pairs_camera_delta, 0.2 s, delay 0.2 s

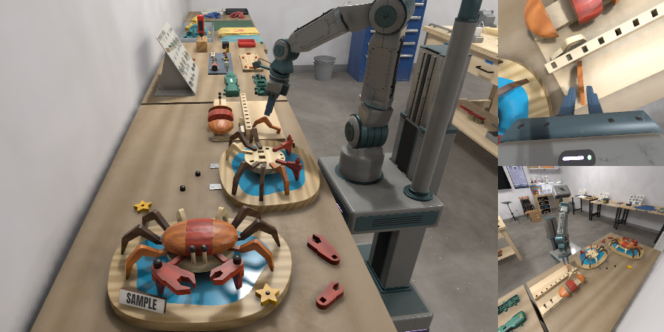R 71 -198 1338, -23 81 54, 29 -47 83, 20. Base. Camera 593, 0 -86 -50

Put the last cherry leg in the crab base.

position x=-1 y=+6 z=+3 rotation rx=+0.2 ry=+0.1 rz=+0.0 | base forward=+0 left=+0 turn_left=+0.0
